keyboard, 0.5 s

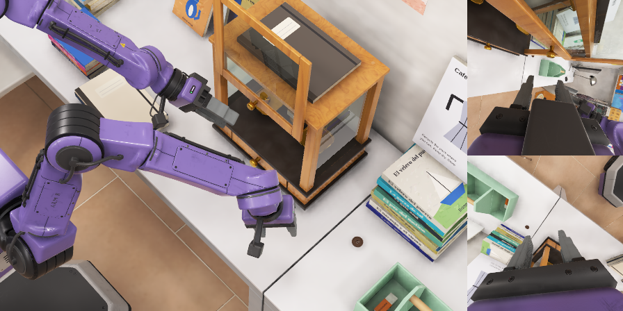R 79 1422 668, 21 97 9, -98 21 7, 52. L -25 1400 917, 81 52 -27, 39 -82 -42, 45. Camera 1725, -1 86 51, 100 1 0

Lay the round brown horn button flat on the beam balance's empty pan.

R> d64 f84 w37 k14 q33 l19 L> a80 w43
